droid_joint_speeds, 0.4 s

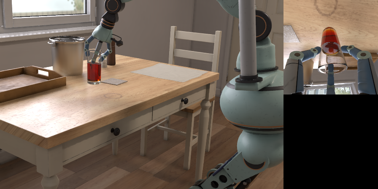R joints -20 35 88 -7 28 -44, 593 222 164, 35 12 -93, 32 92 24, 58, tips 0 -36 146, 34 19 146, -31 18 146. Torso joints 255. Camera -516 1407 478, 56 -78 -28, -81 -59 4

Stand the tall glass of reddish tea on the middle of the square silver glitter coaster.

[0.37, -0.02, 0.01, 0.14, 0.00, -0.15, 0.70, 0.000, 0.000, 0.000, 0.000, 0.000, 0.000, 0.000, 0.000, 0.000, 0.000]
